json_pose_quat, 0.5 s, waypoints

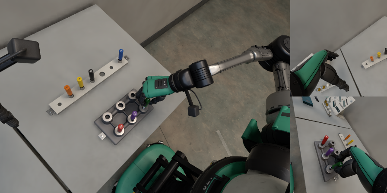R 396 -105 113, -1 4 -100, 76 64 1, 9, tips 15 34 124, 23 56 124, 6 60 125, -10 43 56, -22 42 51. L 586 201 316, 0 0 -100, -100 0 0, 96, tips 15 12 123, 21 -106 124, 4 -106 125, -13 -107 122, -28 -104 102. Camera 344 137 664, 12 -41 -90, -73 -65 20
{"right": {"position": [0.396, -0.105, 0.113], "rotation": [0.013, -0.422, -0.907, -0.013], "gripper": 0.009, "thumb": [0.015, 0.034, 0.124], "index": [0.023, 0.056, 0.124], "middle": [0.006, 0.060, 0.125], "ring": [-0.010, 0.043, 0.056], "little": [-0.022, 0.042, 0.051]}, "left": {"position": [0.586, 0.201, 0.316], "rotation": [0.000, 0.707, -0.707, 0.000], "gripper": 0.096, "thumb": [0.015, 0.012, 0.123], "index": [0.021, -0.106, 0.124], "middle": [0.004, -0.106, 0.125], "ring": [-0.013, -0.107, 0.122], "little": [-0.028, -0.104, 0.102]}}

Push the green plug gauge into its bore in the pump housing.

{"right": {"position": [0.396, -0.105, 0.106], "gripper": 0.000, "thumb": [0.014, 0.047, 0.120], "index": [0.023, 0.054, 0.123], "middle": [0.006, 0.051, 0.121], "little": [-0.021, 0.041, 0.052]}, "left": {"position": [0.587, 0.201, 0.316]}}
